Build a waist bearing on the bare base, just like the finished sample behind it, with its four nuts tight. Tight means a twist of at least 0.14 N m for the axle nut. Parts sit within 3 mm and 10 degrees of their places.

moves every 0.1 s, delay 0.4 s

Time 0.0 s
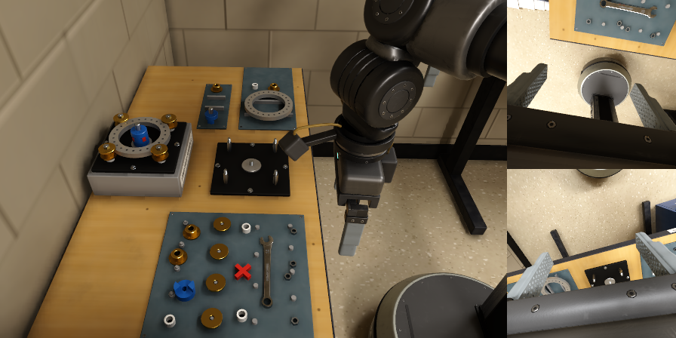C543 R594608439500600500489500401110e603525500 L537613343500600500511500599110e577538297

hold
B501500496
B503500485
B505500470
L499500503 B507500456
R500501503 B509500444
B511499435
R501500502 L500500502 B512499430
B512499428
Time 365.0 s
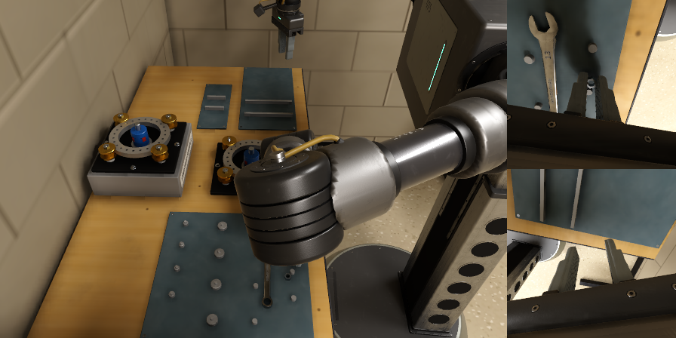C543 R530647532500600500459500591035e569560575 L526680371499600500599501487012e514578320

L487492526500488499500
L485492528500487500500
L484492530500487500500
L483491533501488500500
L482490535501488500500
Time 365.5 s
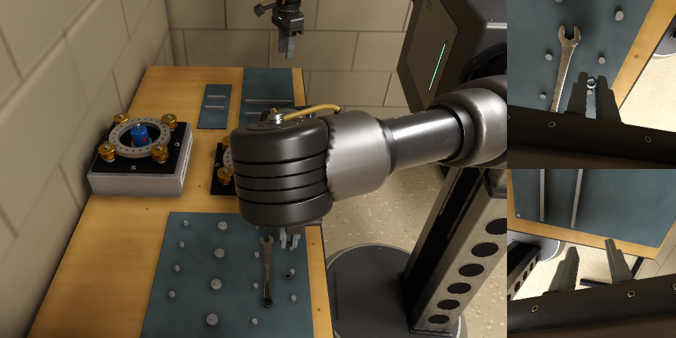C543 R530647532500600500459500591035e569559575 L522673379499600500600501510012e510572330

L481490538500487500500
L480491539500487500500e494492538
L479491541500487501500
L480492542500488501500
L482495544501488500500
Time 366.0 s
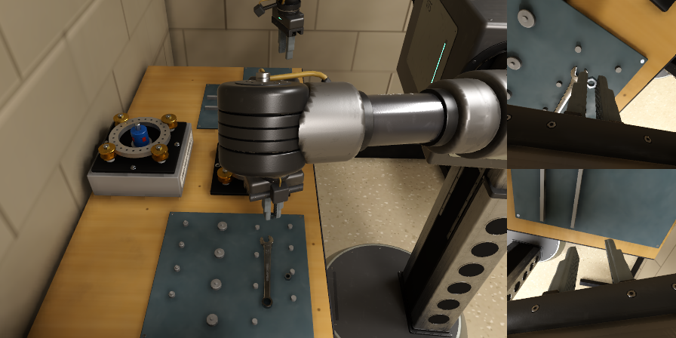C543 R530647532500600500459500591035e569559575 L513668396500600500595500532012e506569345

L484498544501488500500
L485500544501487500500
L485500543500487501500
L486499541500487501500e504503542
L487499539500488501500
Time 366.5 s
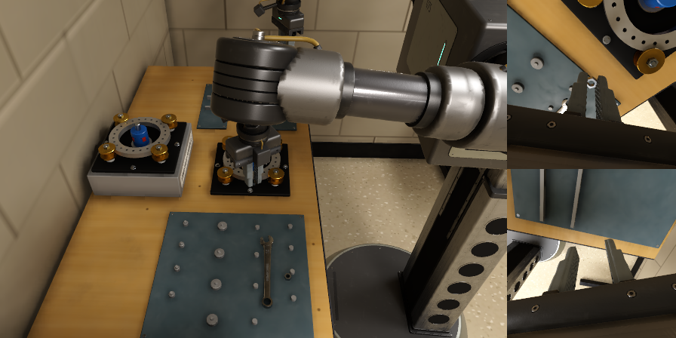C543 R530647532500600500459500591035e569560575 L503665418500600500585500553012e504568366

L487499537501488500500
L488499535501487500500
L489499532500487501500
L491499529500488501500
L492499526500488500500
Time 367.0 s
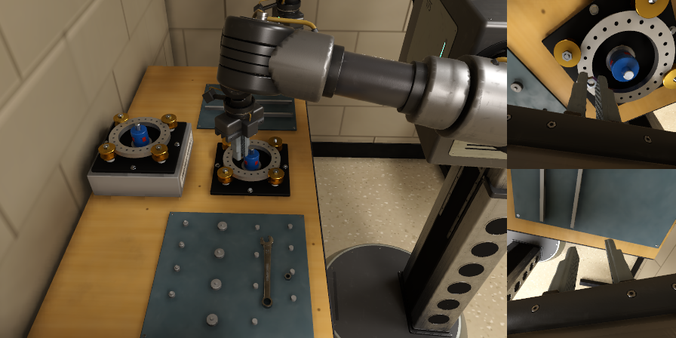C543 R530647532500600500459500591035e569559575 L496664439500600500571500571012e507571386

L492500524500487500500
L493504521500487501500
L494507518500487501500
L496512513501488500500
L498514509501489500500
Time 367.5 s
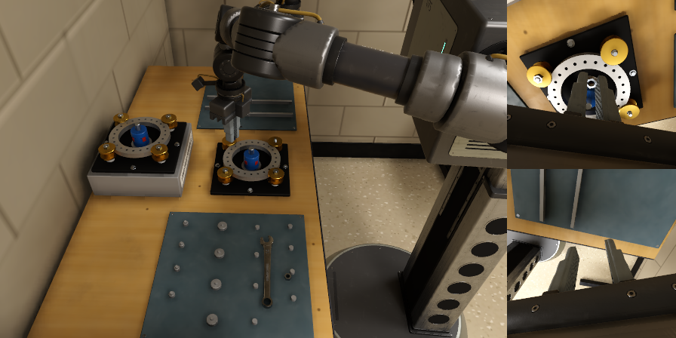C543 R530647532500600500459500591035e569559575 L491664455500600500553500585012e512574403

L499510504500493501500
L500503501500497501500
hold
hold
L500500500
